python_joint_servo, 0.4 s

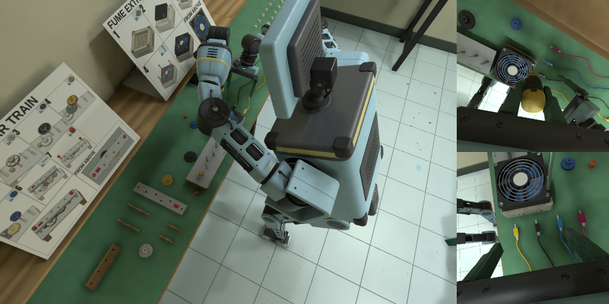R joints 98 64 -71 116 102 -71 -42, 451 -214 905, 0 50 -86, 100 1 1, 110. L joints 133 -10 -86 62 102 -98 87, 497 -116 1042, 0 0 -100, 25 -97 0, 32. Torso joints 387. Base. Camera 119 595 1892, 21 -43 -88, -90 -43 0
right.servo_j([1.713, 1.113, -1.245, 2.031, 1.774, -1.235, -0.736])
right.gripper.move(0.110)
left.servo_j([2.323, -0.172, -1.500, 1.075, 1.782, -1.708, 1.520])
left.gripper.move(0.032)
torso.move(0.387)
base.move(0.000, 0.000, 0.000)

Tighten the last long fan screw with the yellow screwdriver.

left.servo_j([2.313, -0.167, -1.504, 1.087, 1.775, -1.700, 1.525])
left.gripper.move(0.000)
